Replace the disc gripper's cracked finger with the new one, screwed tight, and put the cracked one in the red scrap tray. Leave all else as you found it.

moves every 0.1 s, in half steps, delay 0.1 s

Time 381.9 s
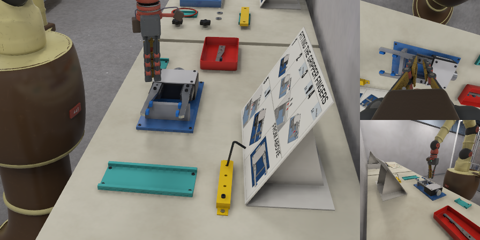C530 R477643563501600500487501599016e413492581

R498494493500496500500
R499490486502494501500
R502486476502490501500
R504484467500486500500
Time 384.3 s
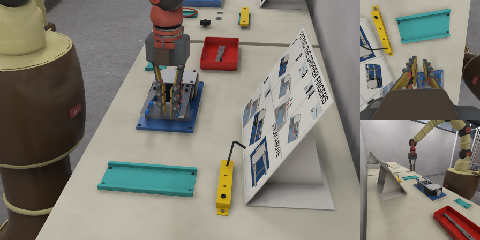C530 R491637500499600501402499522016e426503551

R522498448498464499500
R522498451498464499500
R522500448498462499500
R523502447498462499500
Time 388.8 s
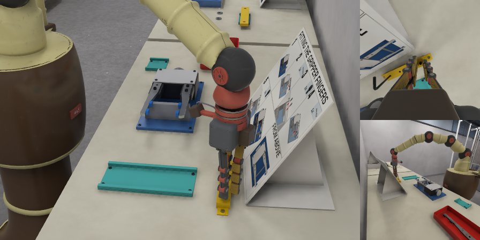C530 R521662455499600501447500415016e451550521

R499500502
hold
R497500503
R497498503
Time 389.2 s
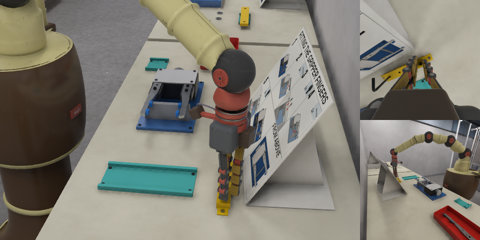C530 R522663455499600501447500415016e451551521

R497498503
hold
R497498503
hold
hold
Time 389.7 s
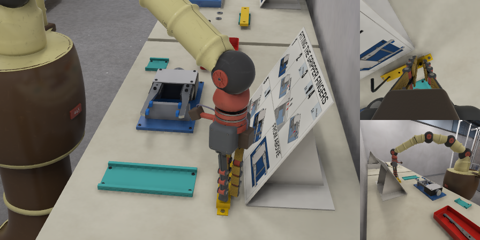C530 R521663455499600501447500415016e451551521

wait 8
R497496503500500500491
hold
hold
R499496502
hold
hold
hold
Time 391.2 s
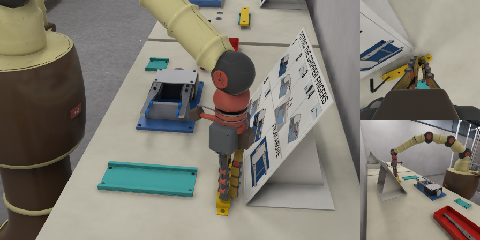C530 R521663455499600501447500415008e451551521

hold
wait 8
R497494503
R497492503
R497488503
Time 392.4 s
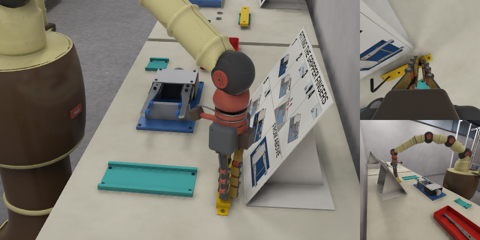C530 R521663455499600501447500415008e451551521

R497488503
R497488503
R497488503
R497484503
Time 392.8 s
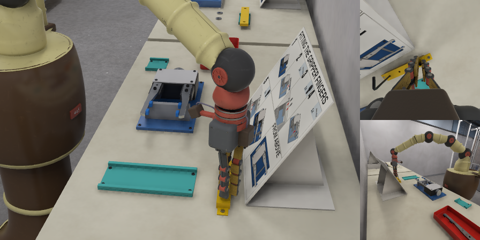C530 R521662455499600501447500415008e451550521

R497484503
R497484503
R497484503
R497482503
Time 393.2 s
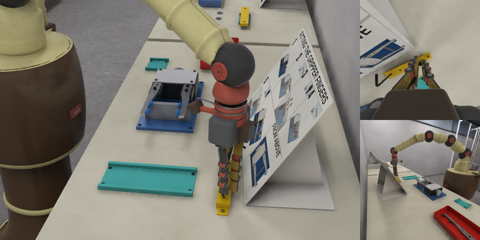C530 R521659455499600501447500415008e450548521

R497484503
hold
hold
hold
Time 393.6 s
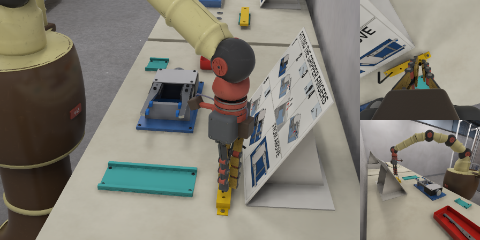C530 R521657455499600501447500415008e450547521

R496488505500496500500
R495482506500492500500
R492476506500490500500
R491474508500488500500
R489468507498484499500
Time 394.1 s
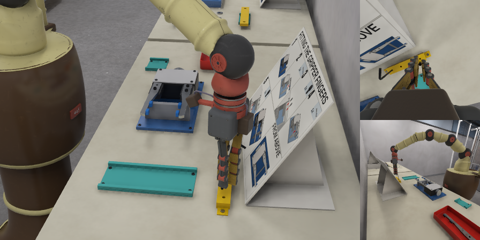C530 R520655455499600501451500413008e449545522

R489466507500482500500
R487468510500480500500
R484472510500476500500
R481476513500474500500
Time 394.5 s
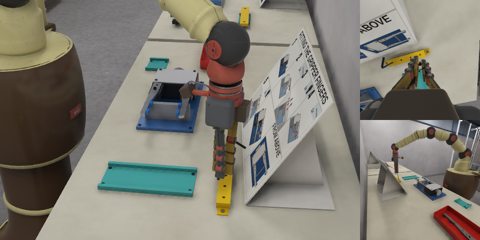C530 R518649457499600500463500407008e447539524

R479478516500470500500
R477480522500468500500
R476480527500466500500
R476480532500464500500
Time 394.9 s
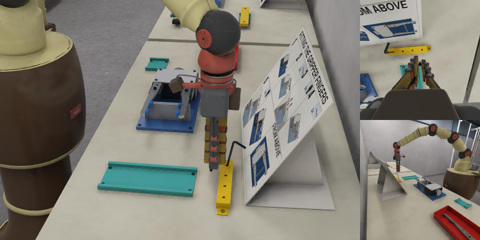C530 R514645459500600500484500401008e444532526

R474482538502462501500
R475482539502462501500
R474484541500462500500
R475486544500462500500
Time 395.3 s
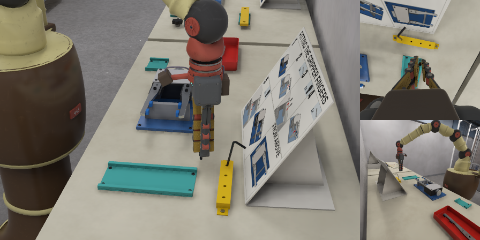C530 R509642466500600500512500401008e440524531

R476486545500462500500
R478488549502462501500
R477490551502462501500
R477490551500462500500
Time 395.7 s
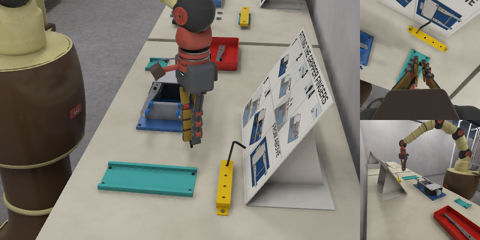C530 R504640476500600500540500408008e436517537

R478490549500462500500
R478490549502462501500
R479494550502462501500
R479496550500462500500
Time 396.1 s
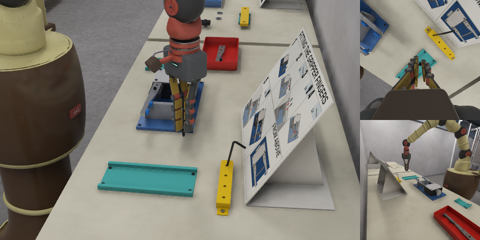C530 R499638486500600500564500423008e432511543

R479496550500462500500
R478498555502462501500
R482496557502462501500
R482496560500462500500
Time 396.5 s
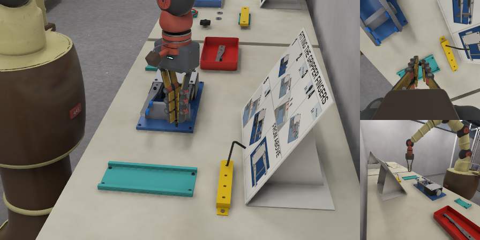C530 R495638497500600500583500445008e429506549

R482496563500462500500
R482498563500462500500
R484498564502462501500
R484500567502462501500
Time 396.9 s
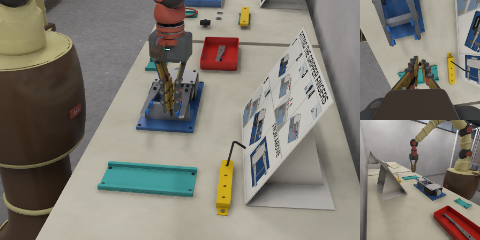C530 R491638510500600499596500471008e425501556

R485498568500462500500
R484498570500462500500
R486498571503462500500
R487498570503462500500
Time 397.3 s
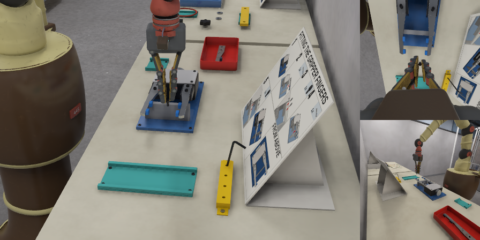C530 R488639524499600499600501499008e422498564

R488494568502462501500
R485496568502462501500
R485498568503462500500
R485496565501462498500
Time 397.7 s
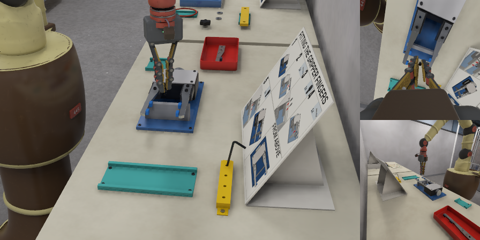C530 R486639539499600499596501528008e419495571

R486494561501462498500
R484494557502462501500
R483498553502464501500
R486502548503466500500
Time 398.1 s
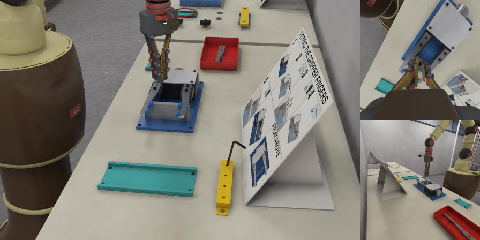C530 R483638553499600499584501554008e416493577

R486504543503470500500
R488506537501472498500
R488508534500474500500
R489510530502478501500
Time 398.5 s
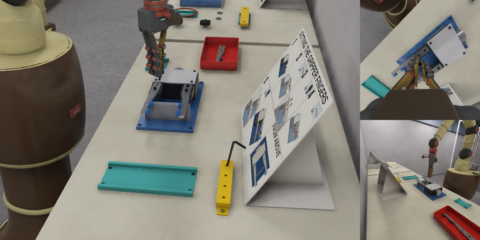C530 R481640563500600499569501572008e414492581

R493508525503482500500
R492508519501484498500
R492506516500486500500
R493504512500490500500
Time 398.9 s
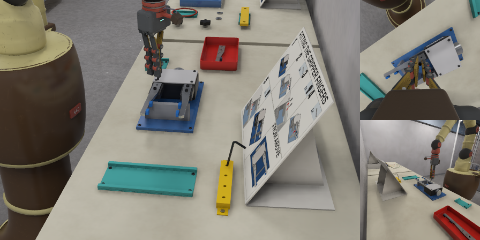C530 R479642569500600499558501582008e414492583

R495502509501492498500
R496504505
R497508500
R497508497
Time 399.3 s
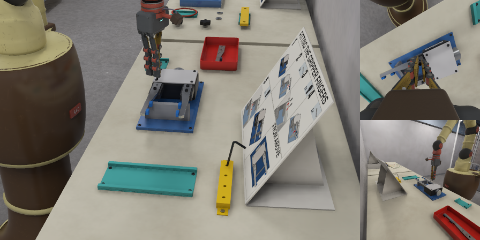C530 R479644571500600499553500585008e415492584

R497506497500500500500
R496504499
R497502500
R498500499
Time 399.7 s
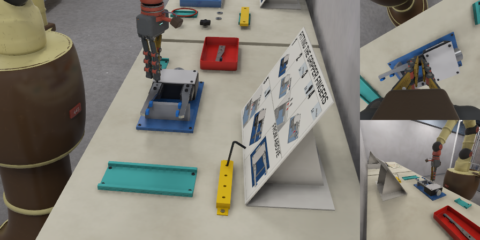C530 R478646571500600499553500585008e416493583

R498500499
hold
hold
hold
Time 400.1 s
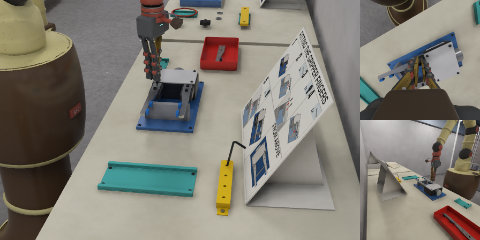C530 R479647571500600499553500585008e417494583

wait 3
R497498497
R497498495
hold
hold
R498498499
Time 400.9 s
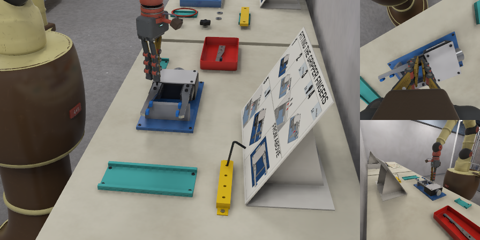C530 R478647570500600500553500585008e417494583

hold
hold
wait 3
R497500500
hold
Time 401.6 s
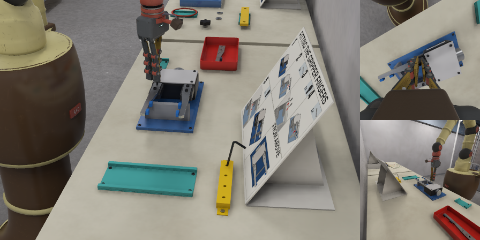C530 R479647570500600499553500585008e417494583

hold
hold
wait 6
R496498499
hold
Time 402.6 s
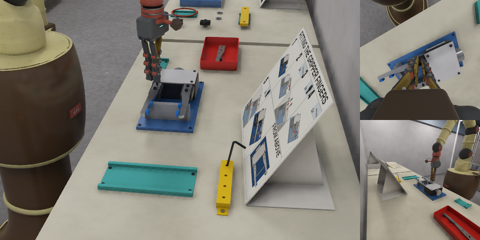C530 R479647570500600499553500585008e417494583

R496498499
hold
R497498500
R497498500
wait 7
R496500499
hold
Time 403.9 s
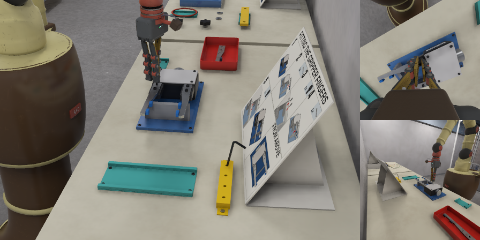C530 R478648571500600499553500585008e417494583

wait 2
R498498499
hold
R497500497
R497500497
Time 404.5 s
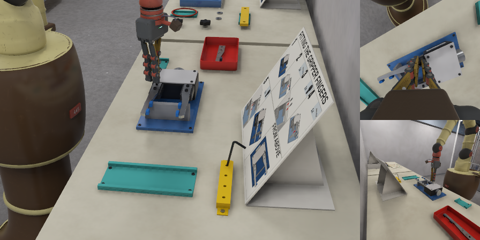C530 R478648571500600499553500585008e417494583

hold
R497500500
hold
R497500497
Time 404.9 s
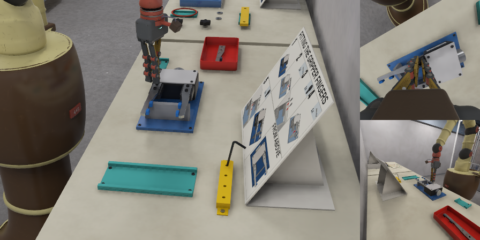C530 R478649570500600499553500585008e418495583

R497500497
R497496497
hold
hold
